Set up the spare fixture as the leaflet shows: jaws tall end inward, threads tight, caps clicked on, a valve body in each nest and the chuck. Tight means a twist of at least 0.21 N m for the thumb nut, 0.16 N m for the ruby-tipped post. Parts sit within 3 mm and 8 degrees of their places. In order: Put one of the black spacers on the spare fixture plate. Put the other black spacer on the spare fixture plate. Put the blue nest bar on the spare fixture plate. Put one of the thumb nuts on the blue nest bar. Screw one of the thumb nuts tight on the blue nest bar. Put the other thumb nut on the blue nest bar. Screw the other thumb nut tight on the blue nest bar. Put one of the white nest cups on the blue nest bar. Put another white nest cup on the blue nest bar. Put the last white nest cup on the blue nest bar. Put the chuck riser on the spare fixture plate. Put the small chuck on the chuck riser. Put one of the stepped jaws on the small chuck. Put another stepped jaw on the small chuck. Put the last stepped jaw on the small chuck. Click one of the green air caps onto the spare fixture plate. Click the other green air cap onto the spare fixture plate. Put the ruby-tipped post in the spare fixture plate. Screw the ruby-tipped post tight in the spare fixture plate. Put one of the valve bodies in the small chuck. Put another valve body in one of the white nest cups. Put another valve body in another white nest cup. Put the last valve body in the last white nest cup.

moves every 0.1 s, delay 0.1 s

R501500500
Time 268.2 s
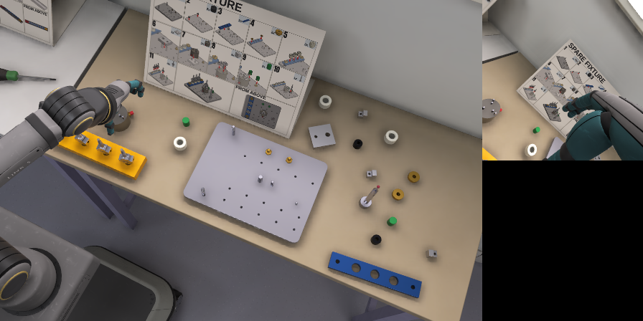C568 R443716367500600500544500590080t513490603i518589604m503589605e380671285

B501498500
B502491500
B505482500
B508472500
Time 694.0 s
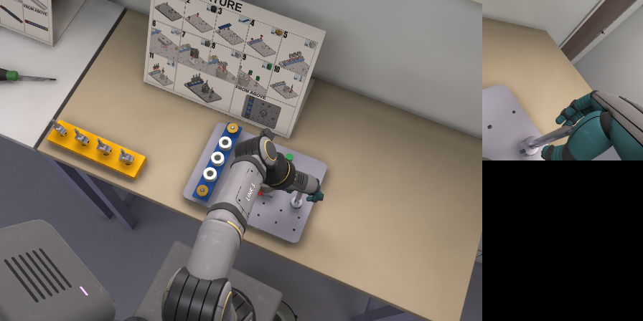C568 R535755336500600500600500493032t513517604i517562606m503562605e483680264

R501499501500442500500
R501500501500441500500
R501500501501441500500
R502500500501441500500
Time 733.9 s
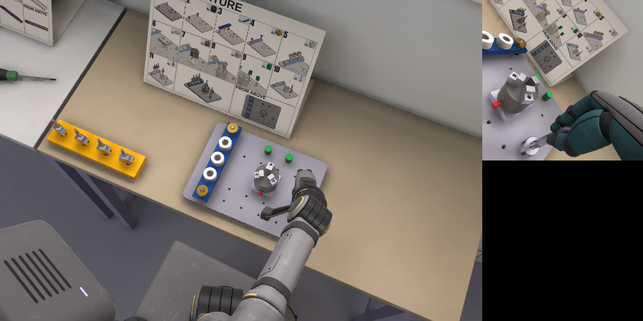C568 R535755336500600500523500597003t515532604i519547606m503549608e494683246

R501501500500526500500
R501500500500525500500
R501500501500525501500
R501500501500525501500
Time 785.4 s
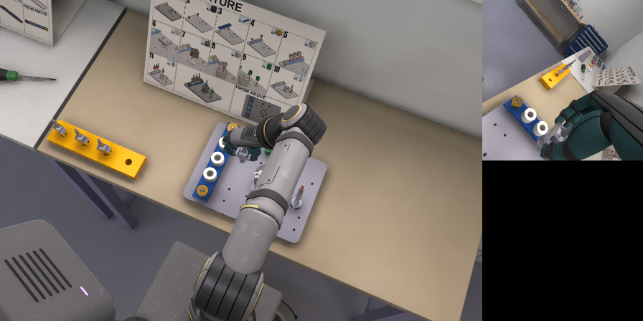C568 R505737352499600500407499536029t513517606i518560606m503559605e498679275

R533507493
R523511494
R514515497500500499500e495502512
R506515499
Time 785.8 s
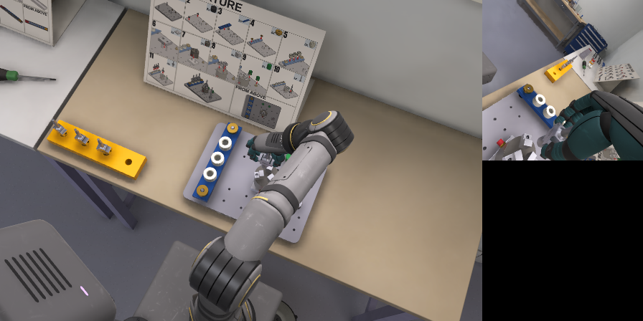C568 R517739349500600500407499536029t513517606i518560606m503559605e497679281

R502512500
R501508500
hold
hold
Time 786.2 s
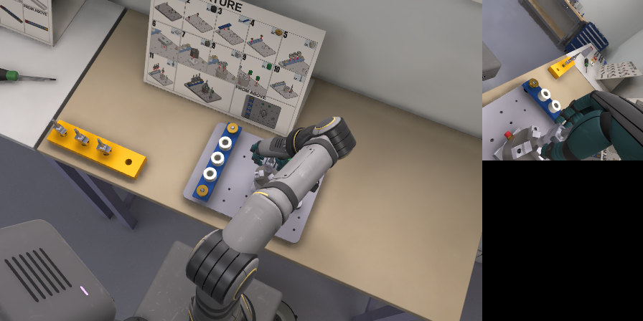C568 R518743349500600500407500536029t513517606i518560606m503559605e495680283

hold
hold
hold
hold
hold
R500500500
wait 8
R499501501498500499500
R498503502497500498500
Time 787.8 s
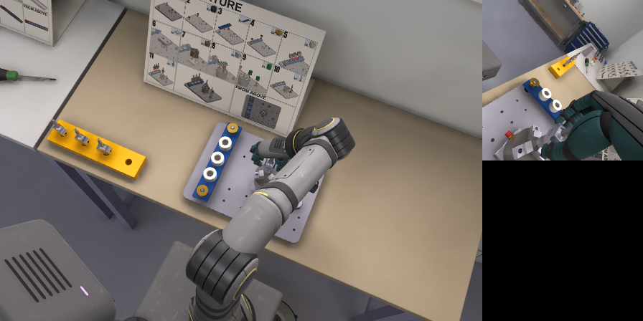C568 R518744349500600500407500536029t513517606i518560606m503559605e495680283

R498504502496500497500
R498505502496500497500
R499504501
R500504501
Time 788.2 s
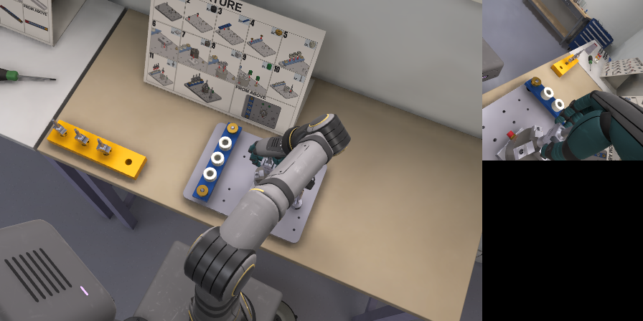C568 R517745349503600496407505536029t513517606i518560606m503559605e495680284

hold
hold
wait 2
R501500500500500499500
hold
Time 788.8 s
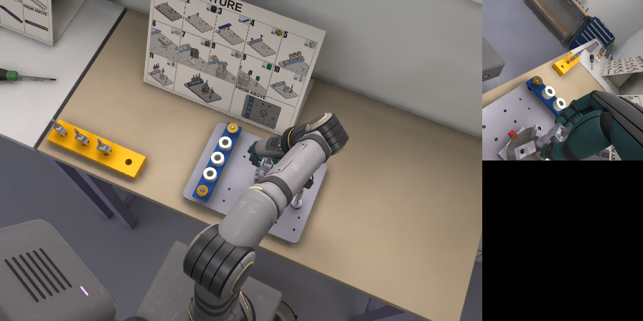C568 R517746349504600495407505536029t513517606i518560606m503559605e494680285

R501501500
R501503500501500500500
R501505500
R501507500
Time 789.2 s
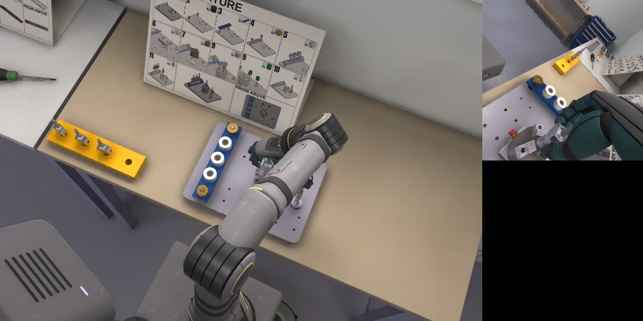C568 R517747349505600496407506536029t513517606i518560606m503559605e494680285

R501508500
R500509500
R500508500
R500507500
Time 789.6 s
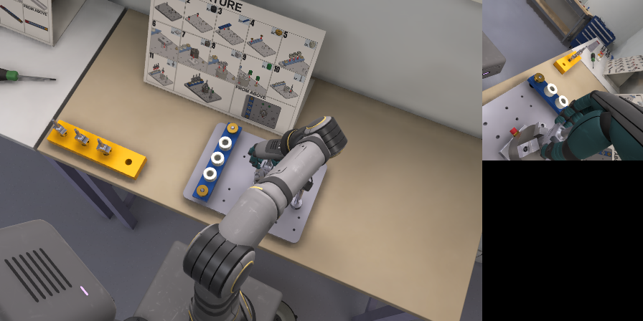C568 R517749349505600496407506536029t513517606i518560606m503559605e494680285

R501506499
R501505499
hold
hold
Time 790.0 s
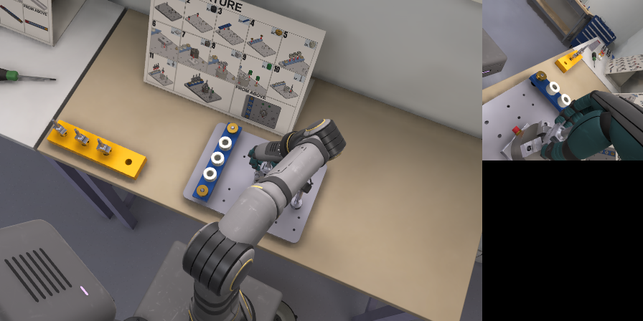C568 R517751349505600496407506536029t513517606i518560606m503559605e494680286

hold
R500500501
hold
hold
hold
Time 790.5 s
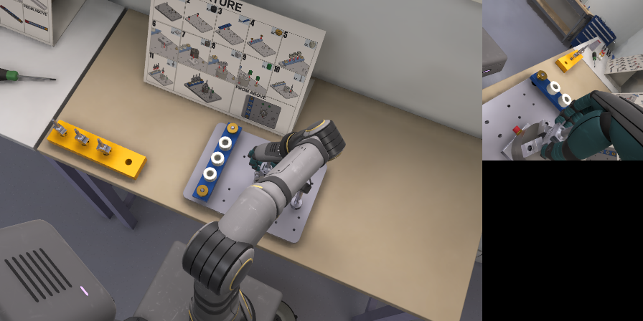C568 R517752349505600496407506536029t513517606i518560606m503559605e494681286

Rt499505499i500501500m500501500
Rt500502500i499500500m500501500
Rt500499500i500501500
hold
Rt500498500i500501500m500501500
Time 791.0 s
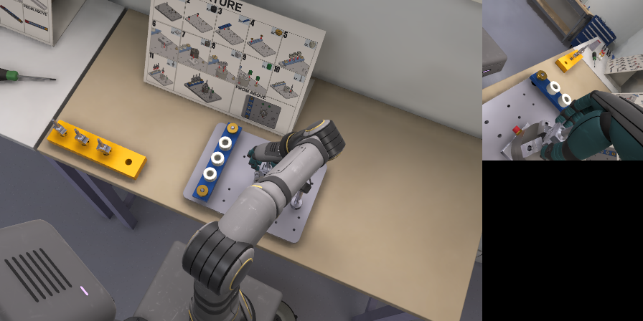C568 R517752349505600496407506536032t513516606i518561606m503561605e494681286

Rt500498500i500502500m500502500
Rt500494499i500505500m500505500
Rt500493499i500507500m500508500
Rt500496499i500504500m500505500
Rt500500499i500501500m500501500
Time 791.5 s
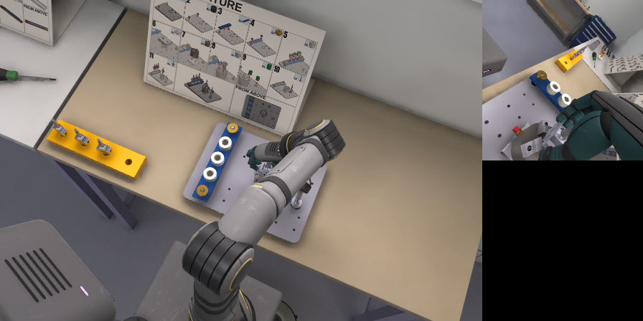C568 R517752349505600496407506536044t513510606i518567606m503567606e494681286

hold
hold
Rt499501500
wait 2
R501496500
R501491500
R501484500500500501500
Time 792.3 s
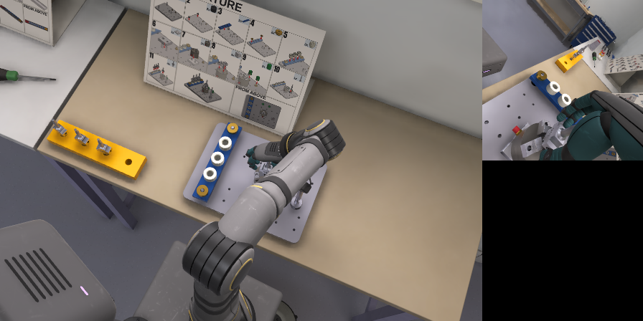C568 R517751349505600496407506536043t513512605i518567606m503567606e494681286

R501478499501500501500
R501471499501500502500
R500466500
R494461501501500502500
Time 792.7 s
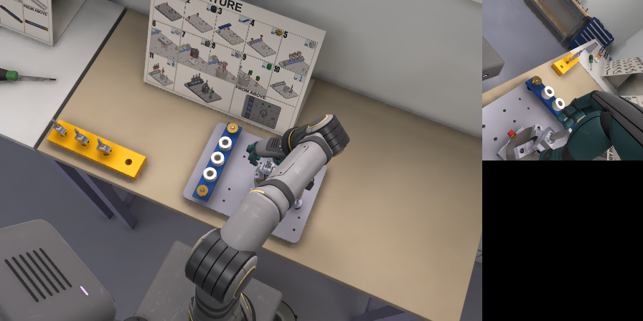C568 R517744349504600497407504536043t513512605i518567606m503567606e495680283

R485461503502500502500
R471471506
R459484509501499502500
R450497511
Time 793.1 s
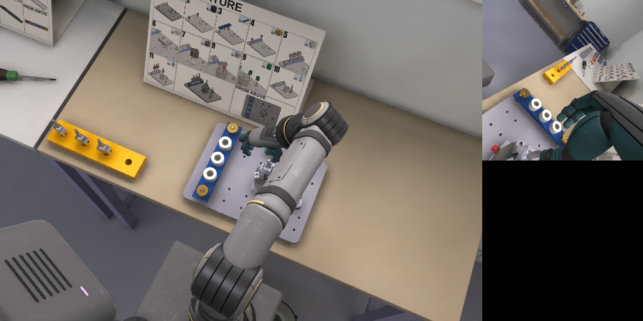C568 R511733350502600499407502536043t513512605i518567606m503567606e497679278

R445503512500499501500
R445505511
R444505511501499501500
R444505511
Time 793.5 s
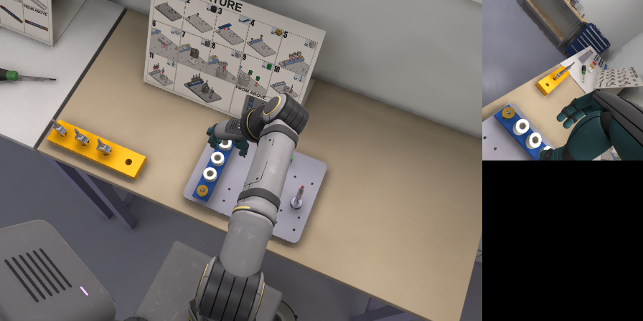C568 R494733354502600499406502535042t513512605i518567606m503567606e498679274

R444506511501499501500
R444506511
R444507511500499500500
R445506511500499501500
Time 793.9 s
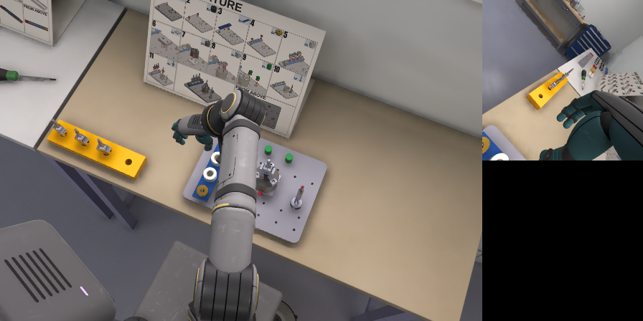C568 R473735358501600499406501534042t513512605i518567606m503567606e496679275

R445506511500498501500
R446506511
R446506511
R445507511501499501500
